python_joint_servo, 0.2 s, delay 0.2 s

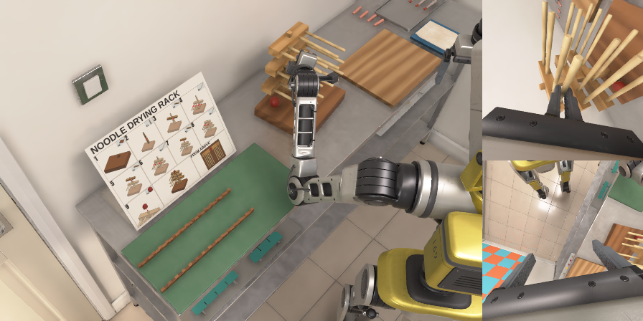R joints 117 5 -68 81 -64 115 -92, 340 28 445, 0 0 -100, 0 100 0, 110. L joints 21 28 21 115 26 -76 73, 535 435 274, 90 15 -41, -44 23 -87, 9. Torso joints 478. Base. Camera -570 426 1253, 58 10 -81, 17 -99 0
right.servo_j([2.040, 0.079, -1.193, 1.420, -1.124, 2.011, -1.608])
right.gripper.move(0.110)
left.servo_j([0.362, 0.481, 0.363, 2.001, 0.455, -1.329, 1.273])
left.gripper.move(0.009)
torso.move(0.478)
base.move(0.000, 0.000, 0.000)

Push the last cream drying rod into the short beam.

left.servo_j([0.369, 0.435, 0.305, 2.034, 0.297, -1.333, 1.349])
left.gripper.move(0.000)
